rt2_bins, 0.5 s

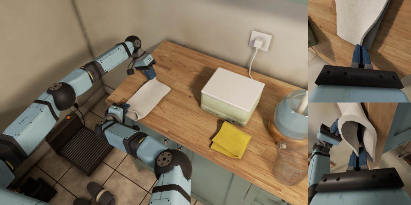R 640 296 884, 91 23 -34, -35 0 -94, 3. L 846 294 900, -2 -50 -87, 3 87 -50, 3. Camera 186 -287 1775, 47 42 -77, 57 -82 -10

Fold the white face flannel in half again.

0 128 131 131 128 133 134 206 128 128 128 128 128 128 206
